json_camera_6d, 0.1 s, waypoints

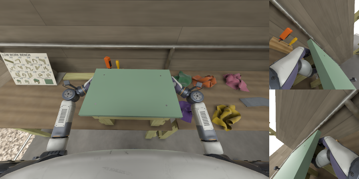R 155 -50 570, -100 -1 1, 2 -84 54, 30, tips 19 30 122, 23 76 125, 4 75 124, -13 86 122, -27 84 111. L -178 -55 579, 100 1 0, -1 83 -55, 31, tips 16 -27 125, 24 -74 126, 4 -73 125, -13 -86 122, -27 -84 111. Base. Head 0 52. Camera 699, 0 -61 -79
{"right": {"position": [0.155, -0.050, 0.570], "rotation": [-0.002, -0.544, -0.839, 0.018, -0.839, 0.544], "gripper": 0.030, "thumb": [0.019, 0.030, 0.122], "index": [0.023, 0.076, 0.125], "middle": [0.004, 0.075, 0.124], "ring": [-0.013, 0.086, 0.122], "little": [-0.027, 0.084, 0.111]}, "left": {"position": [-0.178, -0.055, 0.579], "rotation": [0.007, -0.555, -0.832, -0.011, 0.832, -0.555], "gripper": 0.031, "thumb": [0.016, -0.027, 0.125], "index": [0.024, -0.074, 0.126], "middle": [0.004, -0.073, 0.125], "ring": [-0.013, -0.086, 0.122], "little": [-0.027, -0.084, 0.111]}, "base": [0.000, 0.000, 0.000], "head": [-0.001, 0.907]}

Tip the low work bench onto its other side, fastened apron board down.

{"right": {"position": [0.149, -0.070, 0.569], "rotation": [0.000, -0.503, -0.864, 0.016, -0.864, 0.503], "gripper": 0.000, "thumb": [0.023, 0.066, 0.106], "index": [0.022, 0.057, 0.121], "middle": [0.005, 0.057, 0.118], "ring": [-0.013, 0.086, 0.122], "little": [-0.027, 0.086, 0.109]}, "left": {"position": [-0.171, -0.077, 0.572], "rotation": [0.000, -0.498, -0.867, -0.012, 0.867, -0.498], "gripper": 0.016, "thumb": [0.024, -0.072, 0.103], "index": [0.022, -0.052, 0.120], "middle": [0.005, -0.053, 0.117], "ring": [-0.013, -0.086, 0.122], "little": [-0.027, -0.086, 0.109]}, "base": [0.000, 0.000, 0.000], "head": [-0.003, 0.907]}
